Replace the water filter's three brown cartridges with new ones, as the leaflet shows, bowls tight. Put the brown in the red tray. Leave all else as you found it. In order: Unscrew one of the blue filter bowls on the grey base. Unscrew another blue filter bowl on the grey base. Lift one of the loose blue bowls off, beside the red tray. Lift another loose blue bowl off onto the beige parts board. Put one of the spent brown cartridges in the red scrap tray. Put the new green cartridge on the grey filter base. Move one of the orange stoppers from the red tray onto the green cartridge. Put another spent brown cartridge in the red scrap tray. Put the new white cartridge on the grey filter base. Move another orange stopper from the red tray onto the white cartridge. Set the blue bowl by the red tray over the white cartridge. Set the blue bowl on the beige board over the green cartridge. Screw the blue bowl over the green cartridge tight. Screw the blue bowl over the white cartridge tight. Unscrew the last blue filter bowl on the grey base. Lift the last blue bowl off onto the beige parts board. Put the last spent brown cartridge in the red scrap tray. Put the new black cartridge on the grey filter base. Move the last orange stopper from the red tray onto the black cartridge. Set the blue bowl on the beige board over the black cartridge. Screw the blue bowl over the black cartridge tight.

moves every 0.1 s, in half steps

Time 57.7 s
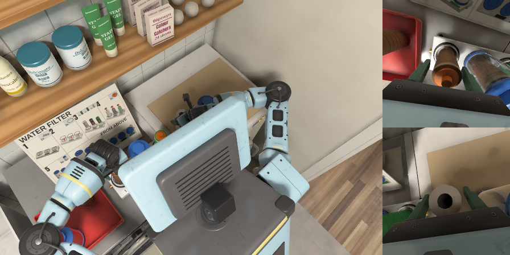C562 R501769403463583542575500566080e596711397 L439762334500600500575500566074e410699263

hold
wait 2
R500500500
R500500500500498500460 L500500500500500500460
R500500500500498500460 L500500500500500500460
R500500500500500500460 L500500500500500500460
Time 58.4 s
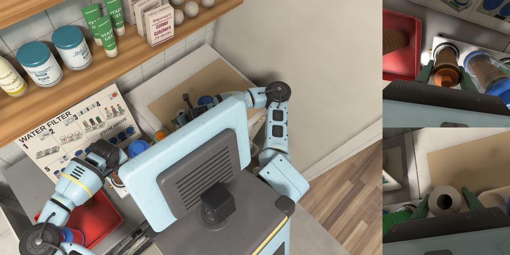C562 R501769404462583542575500567066e596711397 L440762334500600500575500566056e410699263

R500500500500500500460 L500500500500500500490
R500500500500500500460 L500500500500500500490
R500500500500500500490 L500500500500500500490
R500496500500500500490 L500496500
R500472500500500500490 L500478500
R500442500 L499456498
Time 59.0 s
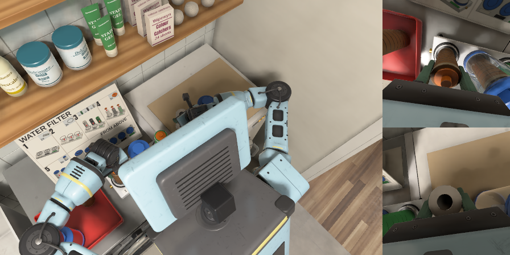C562 R501768404463583542575500567054e597710397 L440762334500600500575500566055e410698263

R500416500500498500500 L494444483
R497398499500496500500 L488446463
R493390495 L475458434
R487398489500496500500e488452495 L469474417e478492414
R490438489 L478488439e486496438
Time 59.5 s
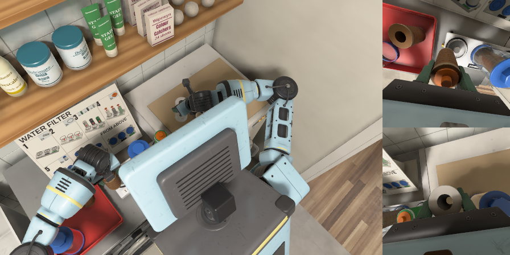C562 R500741403461583541573501569054e597700395 L435749321500600500575500566055e407694249

R498478496 Le496498479
R502500504
L502500504
hold
hold
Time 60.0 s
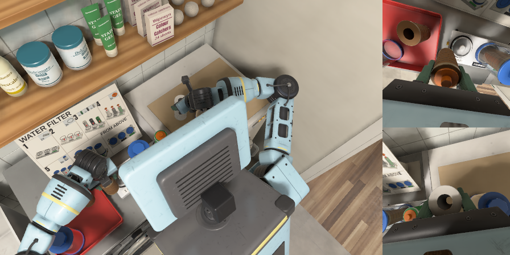C562 R499738402461583540572501569054e596699395 L434749319500600500575500566055e406693247

hold
R500500500 L500500500
hold
R499498498 L499498498
hold
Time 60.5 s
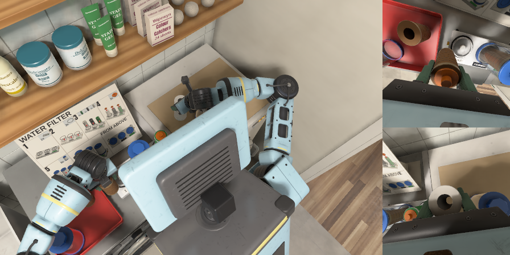C562 R499738402461583541572500569054e596699395 L434749318500600500575500566055e406694246

hold
R483462480500498500500 L484500456
R463428458500496500500 L469500413
R444422439502496499500 L462506391e490516384
R434442428502496499500 L463516398e497522389
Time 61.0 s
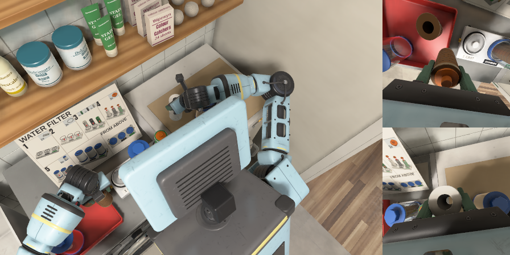C562 R494729397460583540571501570054e587692395 L430749307500600500575500566055e404696230

R428464427500496500500e410456488 L472526424e502526416
R426480426500496500500e408462482 L483532450e500524444
R424488422500496500500e405466477 L492522475
R422490419500496500500 L497508490
R424488418501496502500
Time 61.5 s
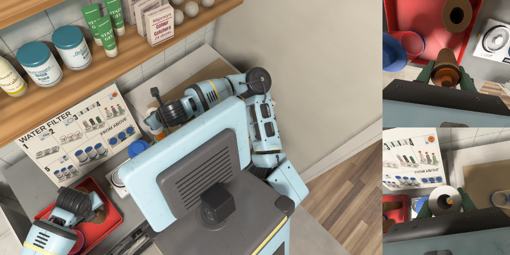C562 R472721374459583539569499573054e562682389 L424755291500600500575500566055e405701217

R424488418499496503500
R425488420498496501500
R425490420500496500500
R425498420500494500500
R426510421501494502500
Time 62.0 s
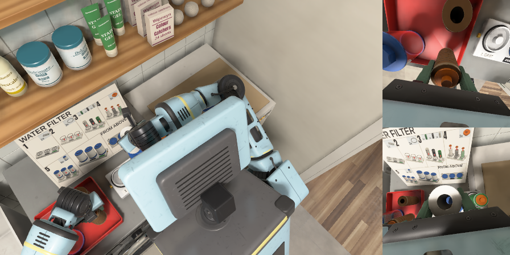C562 R451719352458583537566500575054e537678376 L424755291500600500575500566055e405701217

R431534427501494502500e427508445
R438556437500494500500e435520452
R454580454500494500500e448534468
R471598470
R486604485499496503500
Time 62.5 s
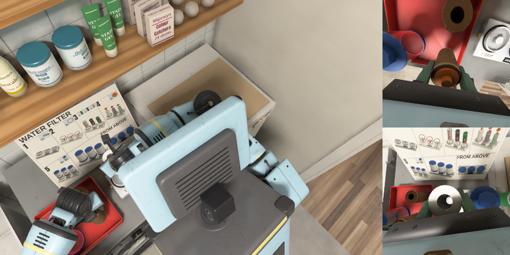C562 R437735337456583536562499578054e521685366 L424755291500600500575500566055e405701217

R495600494498494501500
R500582500
R502562499
R502532499
hold
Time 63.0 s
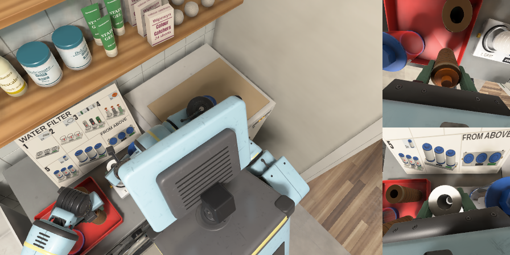C562 R436755336455583534560500580054e518695367 L424755291500600500575500566055e405701217

R501500502
hold
hold
R500498500
L501500502
R501498502 L502498504
